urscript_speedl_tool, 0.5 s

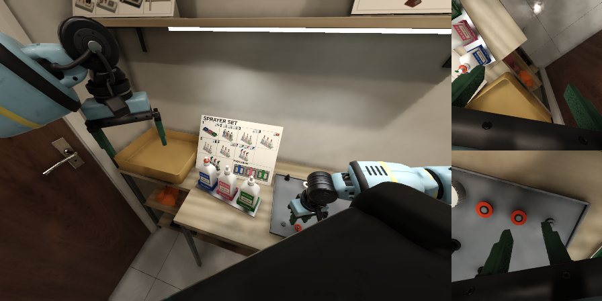R 277 573 267, 0 100 1, -99 0 -17, 40. L -219 234 297, 0 100 0, -93 0 -37, 110. Base. Camera 639, 0 65 76, 100 0 0

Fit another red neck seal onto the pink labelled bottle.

speedl(in_tool([0.013, -0.025, 0.016, 0.00, 0.00, 0.00]), a=5) # right
rq_move(162) # right
speedl(in_tool([0.000, 0.000, 0.000, 0.00, 0.00, 0.00]), a=5) # left
rq_move(0) # left
set_base([0.000, 0.000, 0.000])
